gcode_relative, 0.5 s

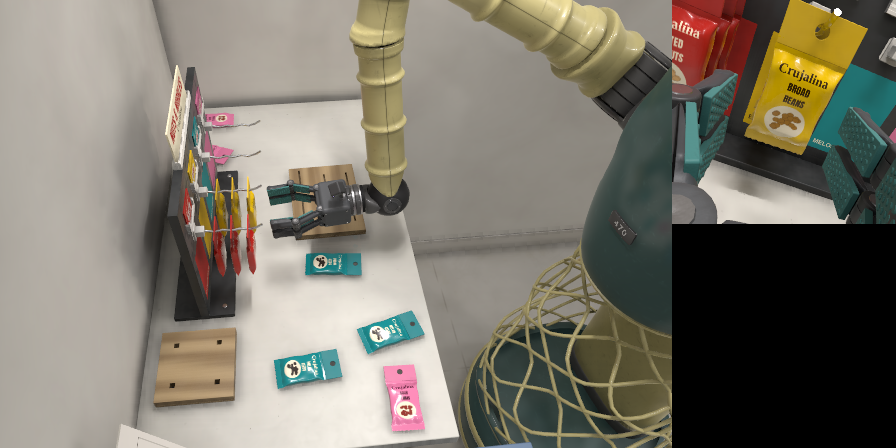R 737 -313 133, 99 -14 -7, -13 -99 8, 73. Base. Camera 836 439 951, -19 -63 -75, -96 28 0

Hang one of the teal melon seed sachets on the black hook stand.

G91 G1 X-19.3 Y23.1 Z-13.4 A-20.6 B24.6 C9.9 S74.5
